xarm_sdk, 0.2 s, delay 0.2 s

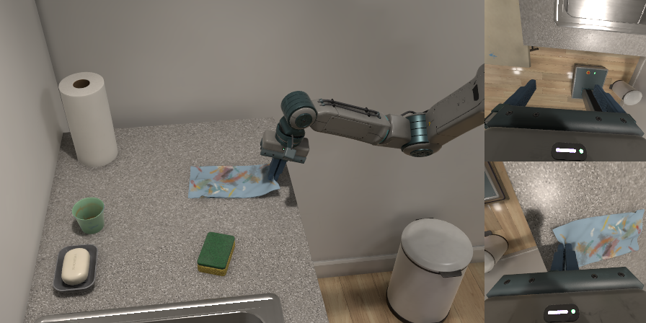R 548 -424 39, 25 -3 -97, 96 -12 25, 3. L 449 378 299, 0 0 -100, 0 -100 0, 110. Camera 742 598 987, -8 -75 -66, -99 12 -1
right.set_servo_cartesian([548.3, -424.3, 38.7, 165.6, 0.0, 82.8])
right.set_gripper_position(24)
left.set_servo_cartesian([449.2, 378.1, 298.9, 180.0, 0.1, 0.0])
left.set_gripper_position(850)

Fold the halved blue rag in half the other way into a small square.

right.set_servo_cartesian([533.0, -419.4, 59.2, 164.0, 0.1, 82.8])
right.set_gripper_position(1)
left.set_servo_cartesian([450.1, 378.5, 298.4, 180.0, 0.0, 0.0])
